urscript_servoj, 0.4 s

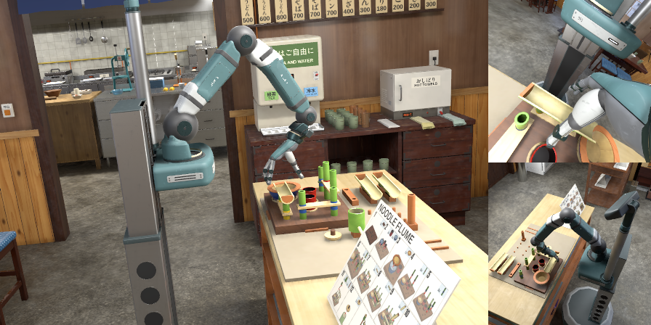R joints -14 37 111 66 -157, 400 57 174, 7 -23 -97, -99 7 -8, 96, tips 15 -12 123, 24 105 125, 7 106 125. Torso joints 751. Base. Camera 108 -1681 736, 8 96 -27, 99 -11 -8
servoj([-0.2448, 0.6465, 1.9343, 1.1589, -2.7419])
rq_move(0)
set_thumb([0.015, -0.012, 0.123])
set_index([0.024, 0.105, 0.125])
set_middle([0.007, 0.106, 0.125])
set_torso([0.751])
set_base([0.000, 0.000, 0.0000])

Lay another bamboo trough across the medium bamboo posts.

servoj([-0.2556, 0.7260, 1.7214, 1.1879, -2.7491])
rq_move(62)
set_thumb([0.015, 0.003, 0.125])
set_index([0.024, 0.089, 0.125])
set_middle([0.007, 0.090, 0.125])
set_base([0.000, 0.000, -0.0002])
